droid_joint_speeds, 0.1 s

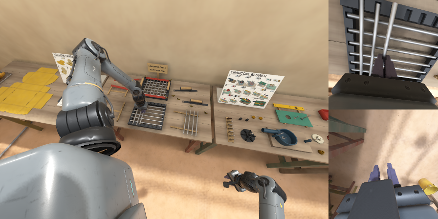R joints 58 10 -79 42 -68 -24 114, 554 -129 874, 0 0 -100, 0 -100 0, 24. L joints -3 92 -59 102 -28 -8 -26, 190 554 885, 0 0 -100, 85 -53 1, 9. Torso joints 593. Base. Head 68 60. Camera 185 62 1710, 19 46 -87, 93 -37 0

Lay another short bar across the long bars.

[0.00, -0.01, 0.00, 0.00, 0.00, 0.00, 0.00, 0.75, 0.00, -0.14, 0.00, -0.15, 0.00, -0.01, -0.08, 1.00, 0.000, 0.000, 0.000, 0.00, 0.00, 0.00]
